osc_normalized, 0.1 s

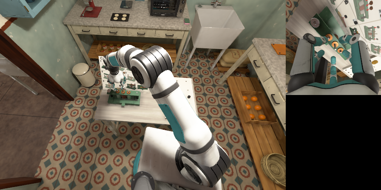R 476 485 173, 0 1 -100, 9 -100 0, 58, tips 0 -37 147, 35 -12 147, 22 30 146, -22 30 146, -35 -11 147. Base. Camera 7 204 926, 49 10 -87, 20 -98 0

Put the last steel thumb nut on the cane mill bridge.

[0.035, -0.139, -0.011, 0.005, 0.001, 0.100, 0.27, 0.000, 0.000, 0.000, 0.000, 0.000, 0.000, 0.000, 0.000, 0.000, 0.000, 0.000, 0.000, 0.000, 0.000, 0.000, 0.000, 0.000, 0.000]
